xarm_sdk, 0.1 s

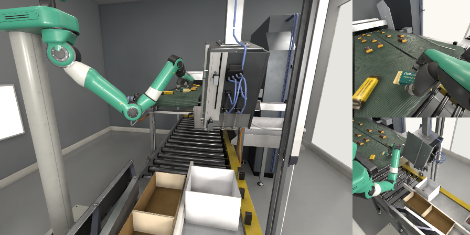R 586 459 584, -33 52 -78, 82 57 4, 27, tips 22 24 153, 22 89 155, 9 54 80. Camera 776 -721 669, -19 95 -24, 98 20 0
arm.set_servo_cartesian([586.4, 459.3, 583.6, 177.2, -38.3, 126.7])
arm.set_gripper_position(191)
arm.move_thumb(21.6, 24.5, 153.1)
arm.move_index(22.0, 89.1, 154.5)
arm.move_middle(8.6, 54.2, 79.9)

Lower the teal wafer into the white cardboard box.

arm.set_servo_cartesian([585.7, 407.8, 591.6, 174.4, -39.4, 121.0])
arm.set_gripper_position(85)
arm.move_thumb(22.6, 42.1, 150.0)
arm.move_index(24.3, 72.2, 151.2)
arm.move_middle(8.6, 54.9, 78.8)
